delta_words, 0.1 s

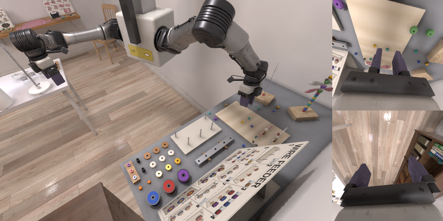R -557 363 601, 0 100 0, 79 0 -61, 94. L 344 561 551, -1 98 -21, 84 12 52, 29. Base. Camera 1450, -7 72 69, 100 10 0

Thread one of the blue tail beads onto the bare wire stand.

R right 0 L left 9 down 13 near 47 tipaway 6 ccw 1 tipleft 1 B500500500
